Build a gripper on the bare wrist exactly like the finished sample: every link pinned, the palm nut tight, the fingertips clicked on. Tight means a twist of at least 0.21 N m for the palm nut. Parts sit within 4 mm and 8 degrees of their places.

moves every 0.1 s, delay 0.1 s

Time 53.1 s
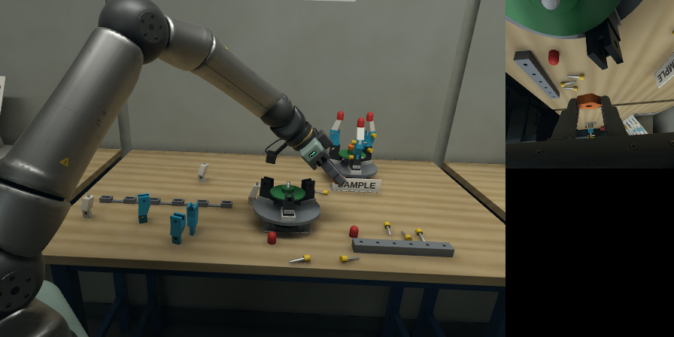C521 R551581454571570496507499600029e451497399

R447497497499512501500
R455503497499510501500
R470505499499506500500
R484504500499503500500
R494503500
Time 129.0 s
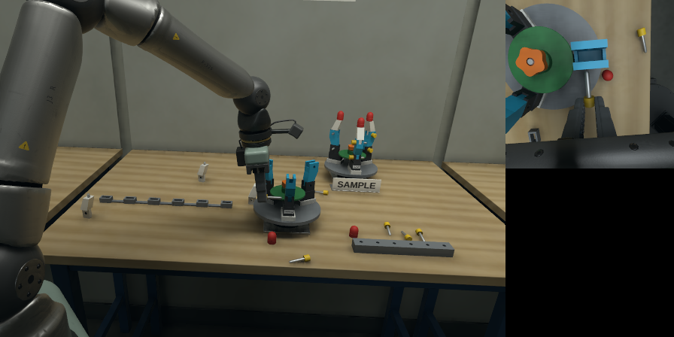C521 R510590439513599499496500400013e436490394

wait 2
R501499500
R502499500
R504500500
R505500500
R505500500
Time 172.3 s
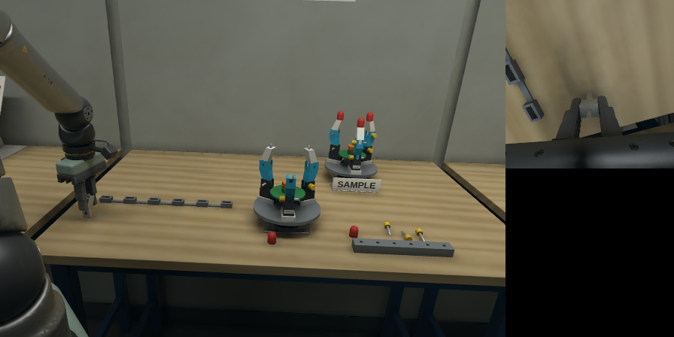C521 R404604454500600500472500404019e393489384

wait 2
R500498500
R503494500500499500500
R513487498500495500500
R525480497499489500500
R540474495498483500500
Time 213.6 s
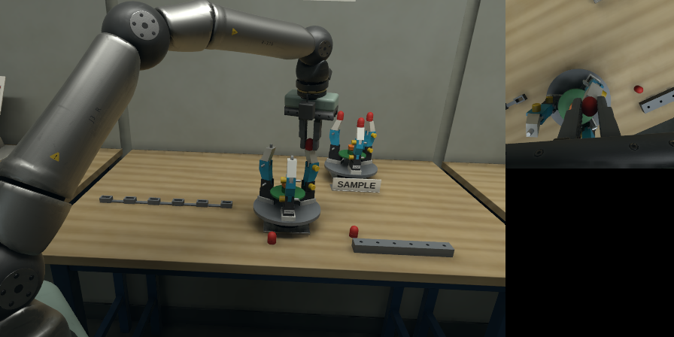C521 R537565459507599514591500459019e457503402

R501497500
R500497500
hold
hold
hold
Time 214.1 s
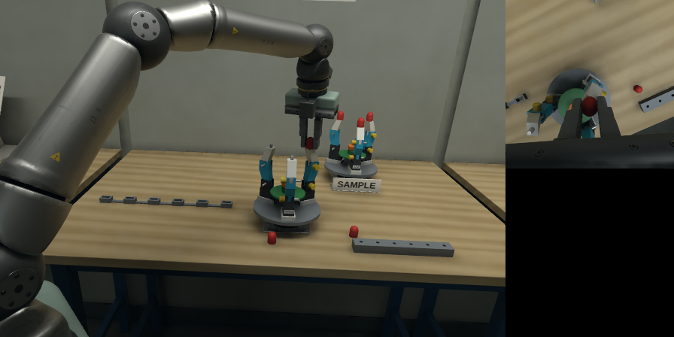C521 R538564459507599514591500459019e458503402

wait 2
R500501500
R500503500
hold
R500501501500500500510
hold
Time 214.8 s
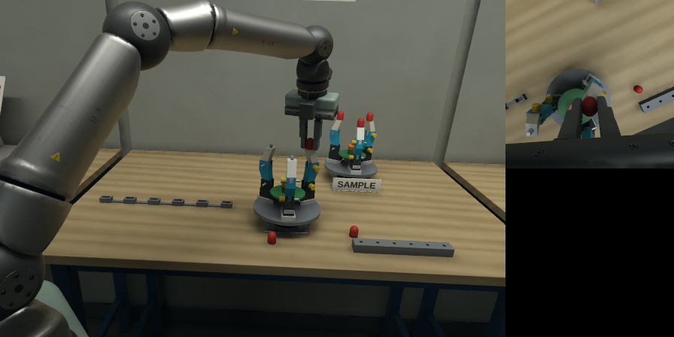C521 R538565459507599514591500459019e457503402

hold
hold
hold
hold
R498500500
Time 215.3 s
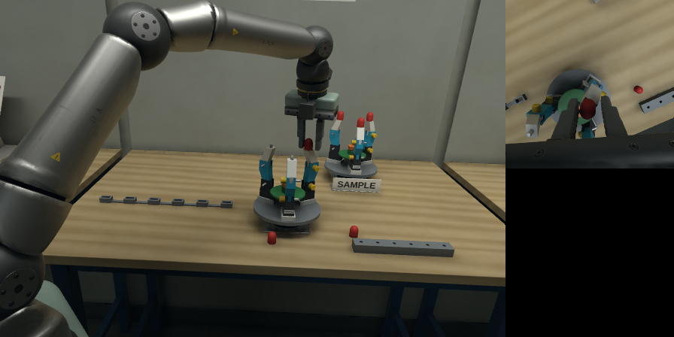C521 R538565459507599514591500459029e458503402

R497500500500500500471
hold
hold
hold
R500501501
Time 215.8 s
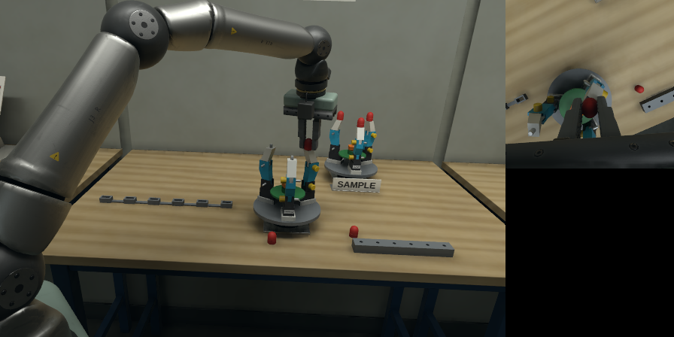C521 R537565459507599514591500459019e457503402

R501501502
R502502502
R502502501
R501502501500500500510
hold
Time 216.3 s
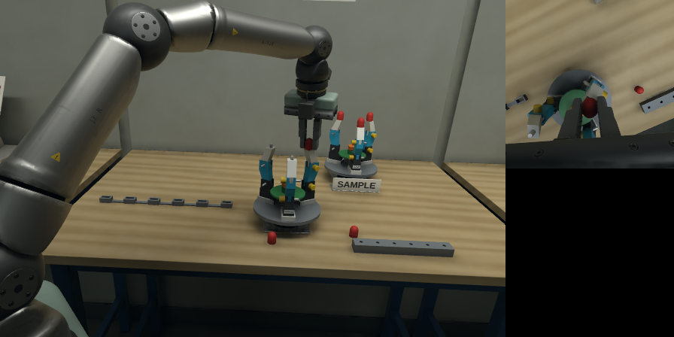C521 R537565460507599514591500459019e458503403

hold
hold
hold
hold
R500495499
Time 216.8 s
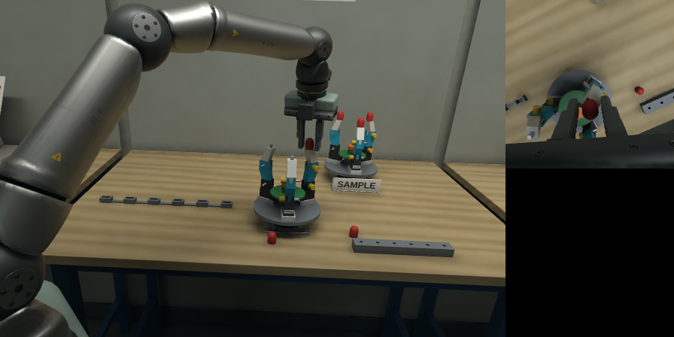C521 R537565460507599514591500459029e458503403

R500489499
R501478499
R503471498500499500511
R511478492499496501500
R521493484497492502500
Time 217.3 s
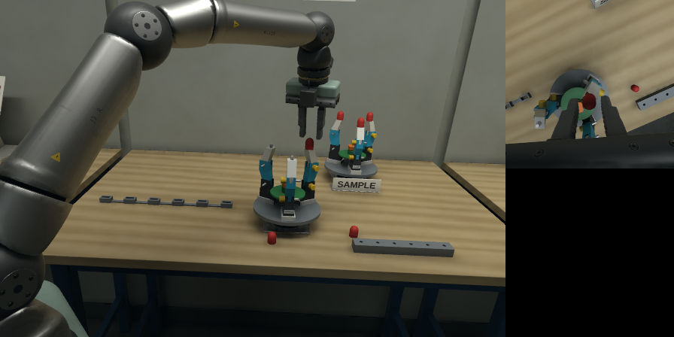C521 R538555459507599514592500461040e461504401

R535515474494487502500e531521502
R544532467493482502500
R545543466493482502500
R540545469493485501500
R526544480495490500500
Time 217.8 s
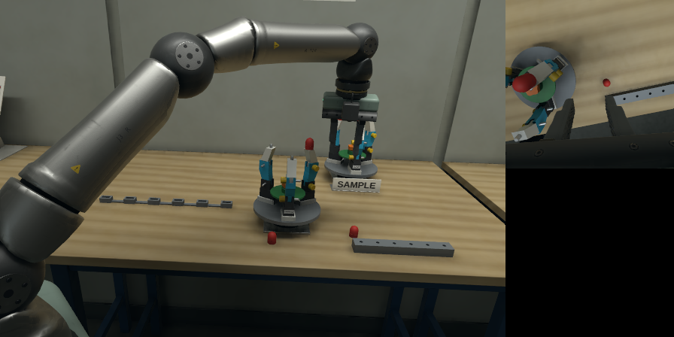C521 R561571442500600502600501490040e480518400

R514545490498494500500
R504544496
R501544499
R500540501
R500535500e499509509
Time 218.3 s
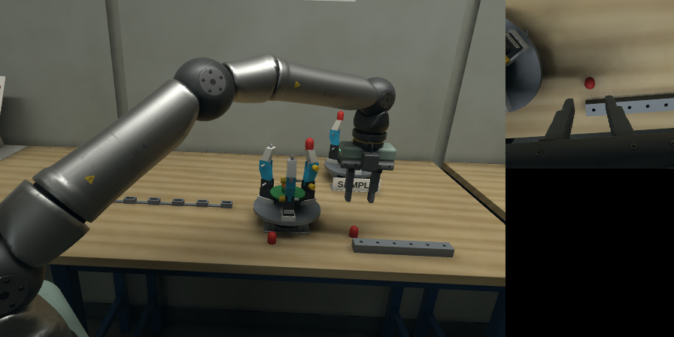C521 R564593439499600500600501496040e483524402

R500524500e498507507
R500512500
R500504500
hold
hold
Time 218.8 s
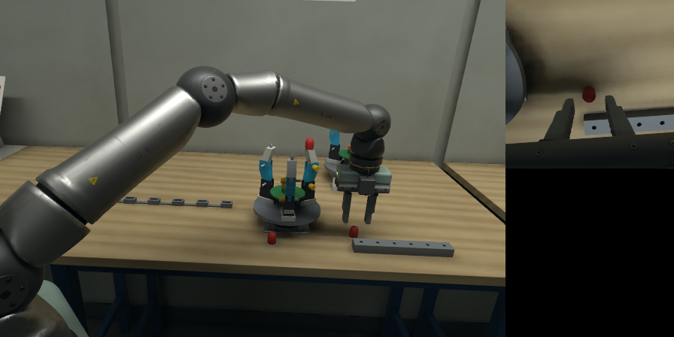C521 R564602439500600500600500495040e483526404

hold
R499504500
R499508500
R500515500499500499500
R501520500
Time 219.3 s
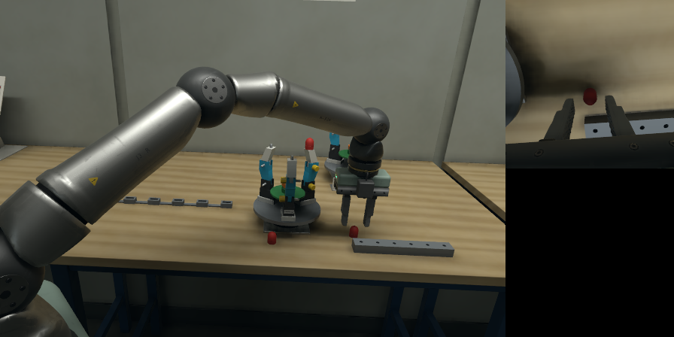C521 R564606439500600500600500495040e483527405

R500517500
R500510500
R500505500
hold
hold
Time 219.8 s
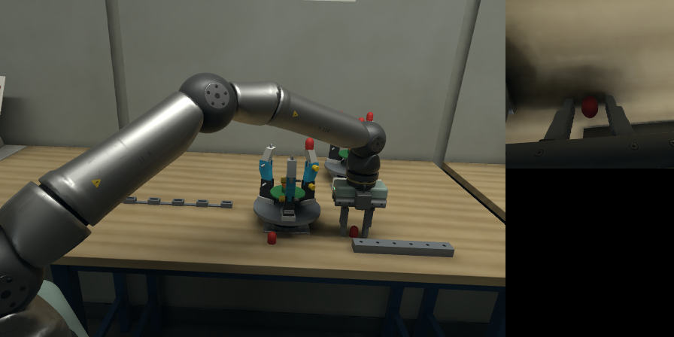C521 R564611439500600499600500495040e483529406

hold
R500500500500500500460
hold
hold
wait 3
R500500500
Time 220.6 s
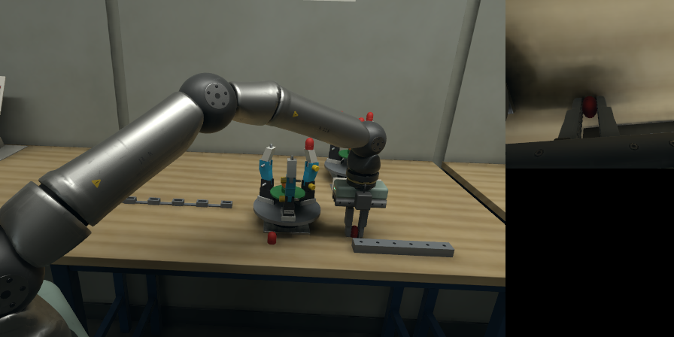C521 R564611439500600499600500495017e483529406

hold
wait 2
R500496500
R500490500
R500478500
R500467500
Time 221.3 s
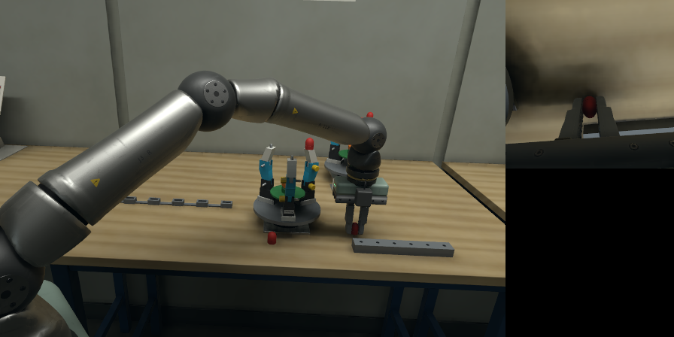C521 R564606439500600499600500495017e483527405

R500457500
R498454500
R488452500500499500500
R476452500500497501500e477473496
R459451501500495501500
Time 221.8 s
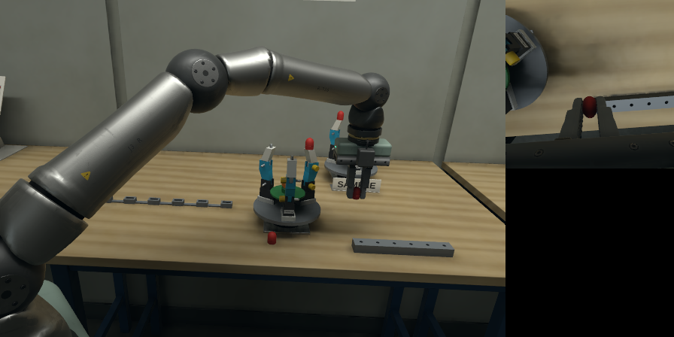C521 R559581439500600500600500497017e476516401

R447453502499494500500
R441455501499493500500
R443462501499493501500
R454478500499494501500
R466493500499496501500
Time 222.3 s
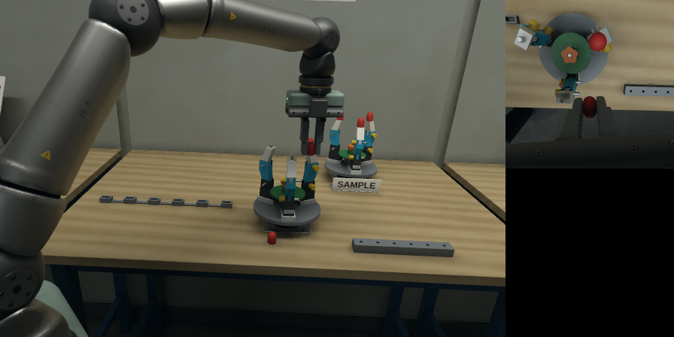C521 R530560440501600499600499510017e453495394

R482502501
R494504501500499500500
hold
R500501500
hold
hold
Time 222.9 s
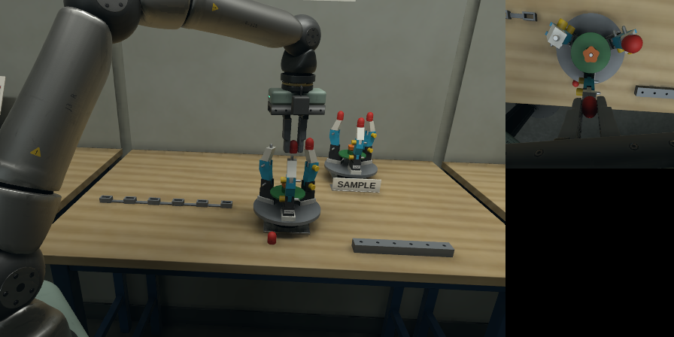C521 R525561440500600499599500512018e449493392

hold
R500501500
R500504500
R499505499
R499505500
R500504500
R500505500
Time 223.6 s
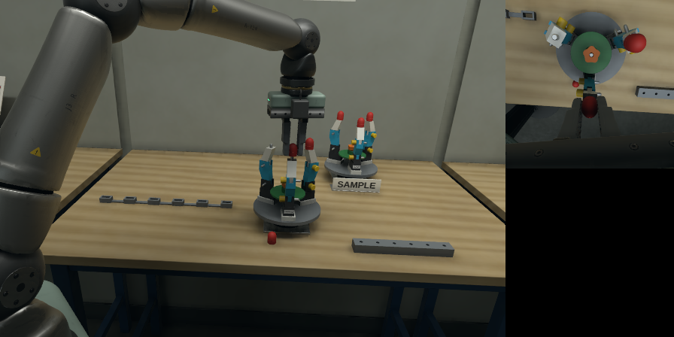C521 R525563440500600499599500512019e449493392

R500506500
R500507500500501501500
R500508500
R500509500500500500500
R500509499
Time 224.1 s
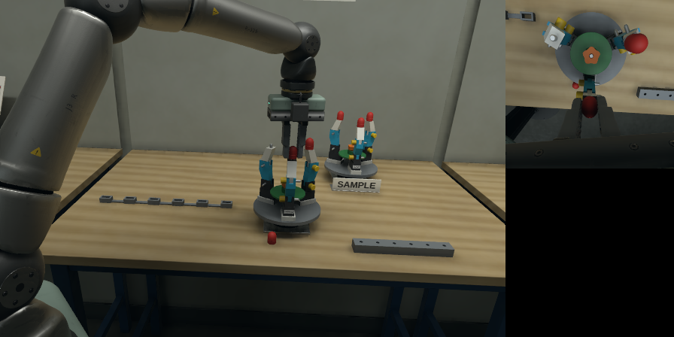C521 R525564440500600500599500511019e450493392

hold
R500504500
R500502500
R500499500
R500497500
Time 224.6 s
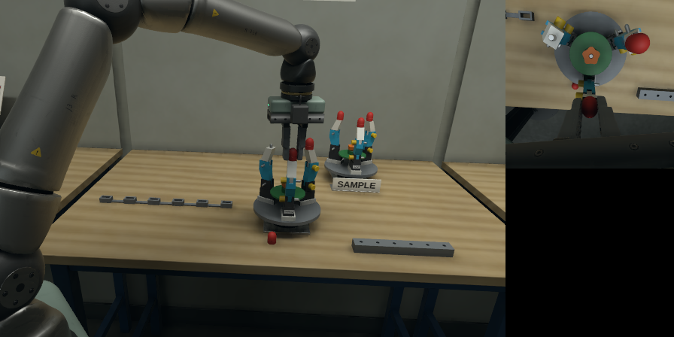C521 R525565440500600499599500511019e450493392

R500496500
R500496500
hold
hold
hold
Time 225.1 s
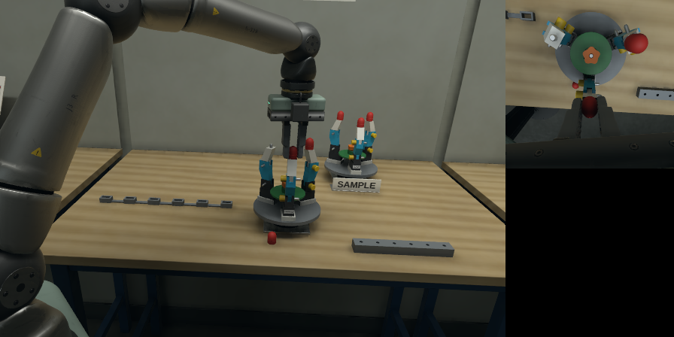C521 R525564440500600499599500511019e450493392

hold
hold
hold
R500501500
R499503500
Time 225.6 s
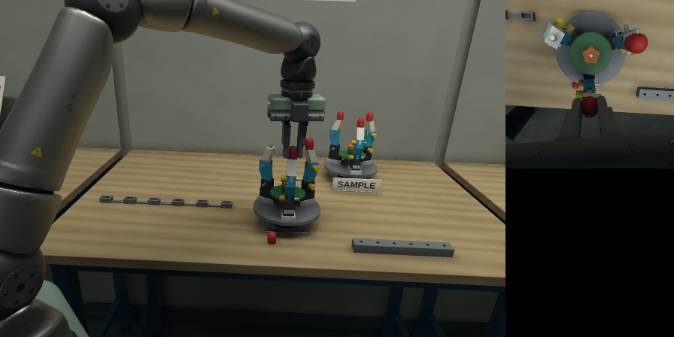C521 R525564440500600499599500511019e450493392

hold
R500501500500500500510
R500500500500500500509
hold
hold
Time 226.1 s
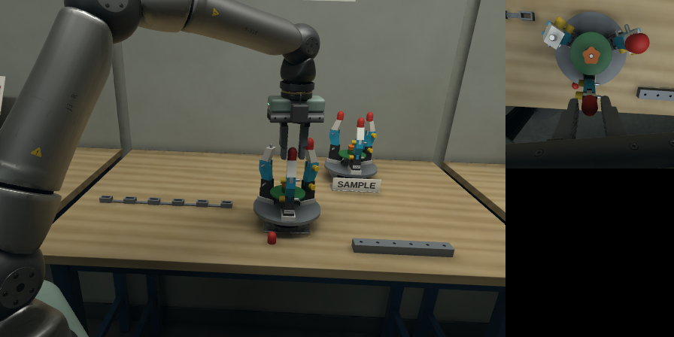C521 R525565440500600499599500511028e449493392

hold
hold
R500495500
R500489499
R500480499
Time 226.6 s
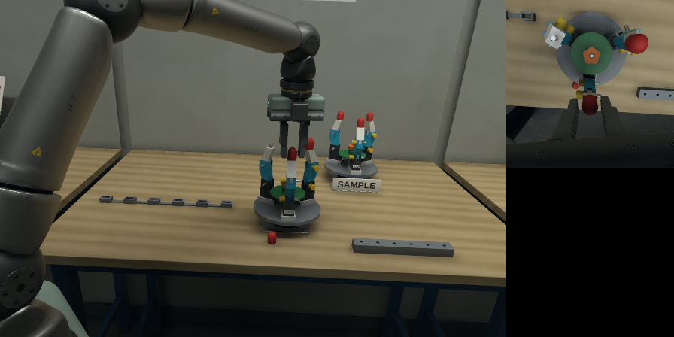C521 R525562440500600499599500511028e449492392

R499475498501502500512
R495482494504506501500
R490495488508512501500
R484511482513518500500e477480469
R481523478515522499500
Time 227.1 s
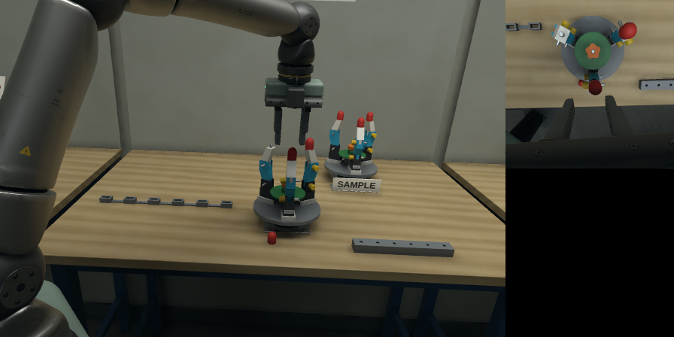C521 R521558435501599512600500493040e443486382

R484534480514520498500
R489542485510515498500
R494544491505509499500
R498544497
R499545499
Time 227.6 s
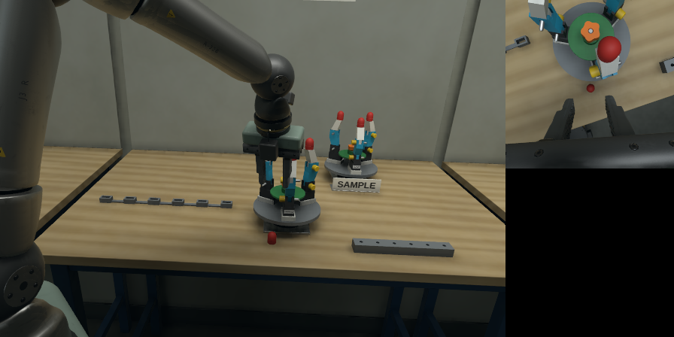C521 R515580428508596526595500470040e439482375

R500545500500500500500
R500542500
R500537500e511509518
R500524500
R500513500
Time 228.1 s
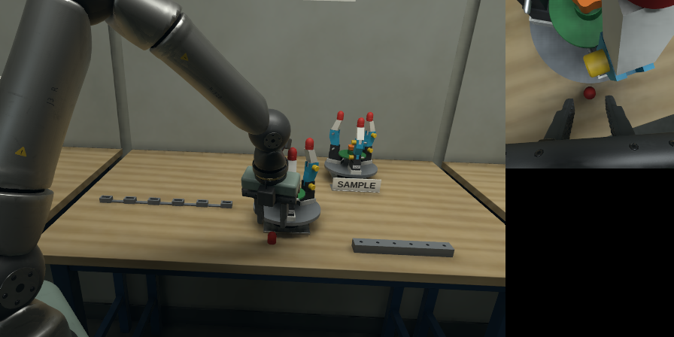C521 R515600428508596526595500470040e446487384

hold
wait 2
R500500500
hold
R500503501
R501508503
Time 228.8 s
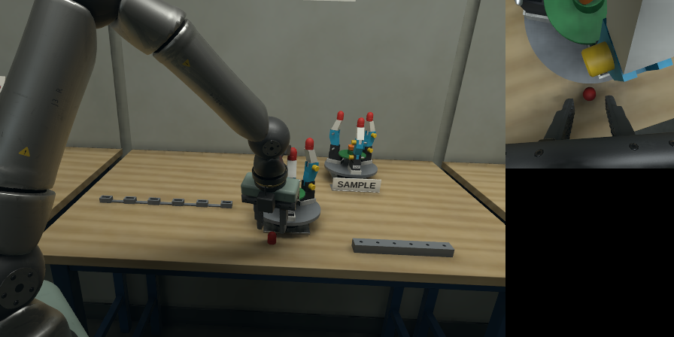C521 R515602428508596526595500470040e447488385

R502516505
R502521506
R501518505501500499500
R501511503
R500504501500500500500
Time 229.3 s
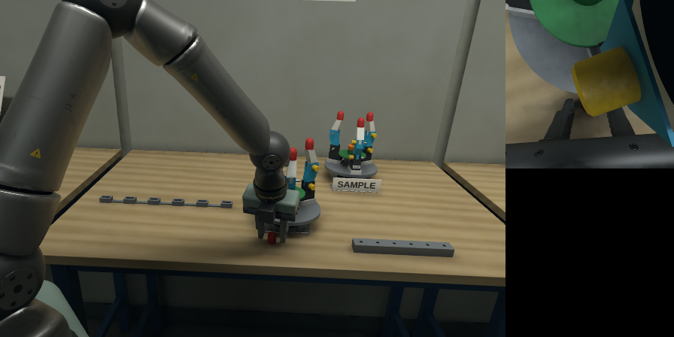C521 R516610431509596527595500470040e451491389

hold
hold
hold
R500500500500500500460
hold
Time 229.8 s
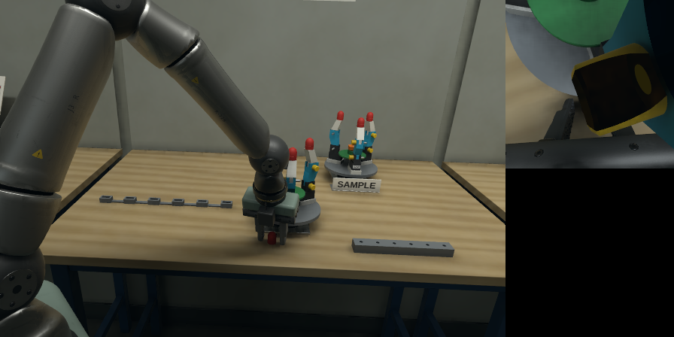C521 R516611431508596527595500470035e451491389

hold
hold
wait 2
R500496500
R500490500
R500476500
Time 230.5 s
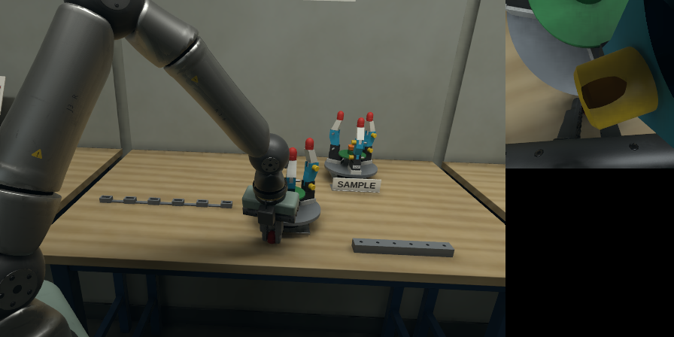C521 R516609431508596527595500470019e450491388

R500463500
R500455500
R500452500
R500451500e482489482
R500450500
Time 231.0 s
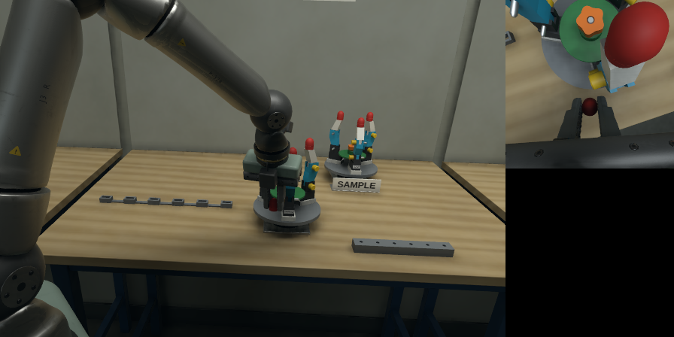C521 R516584431509596527595500470019e441484378

R500450501
R500452504500499500500
R499459517500496500500
R499468532500493500500
R498482547500490500500
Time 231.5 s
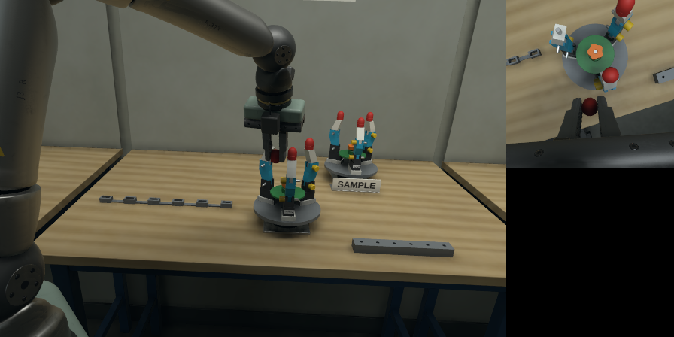C521 R516560438507596527597500475019e438482375

R497493556500488500500
R497499550500489500500
R498502536500492500500
R499504520501496500500
R500507508e500504508
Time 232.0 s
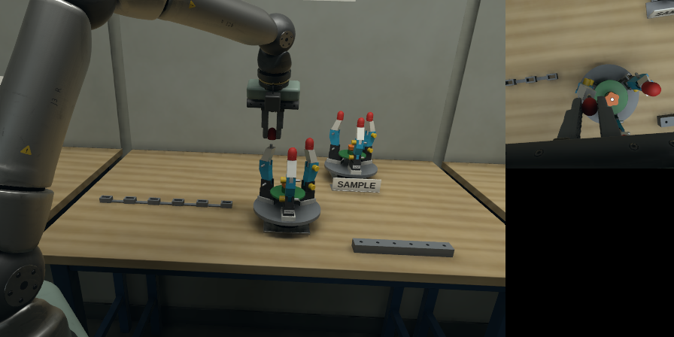C521 R515559460502596527600500491019e443489389

R500504501
hold
hold
R500501500
R500503500
R500505499500499501500
